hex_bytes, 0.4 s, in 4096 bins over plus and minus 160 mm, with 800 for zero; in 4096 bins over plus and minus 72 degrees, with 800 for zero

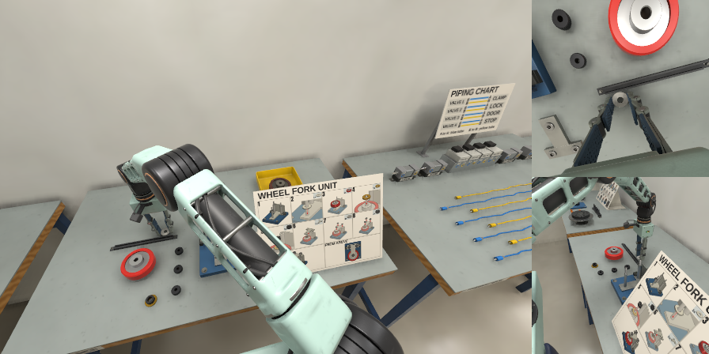R -382 685 488, 0 100 0, -97 0 -23, 32. Base. Camera 715, 0 66 75, 100 0 0

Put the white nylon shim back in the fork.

9026BF44A800800800D67800800800
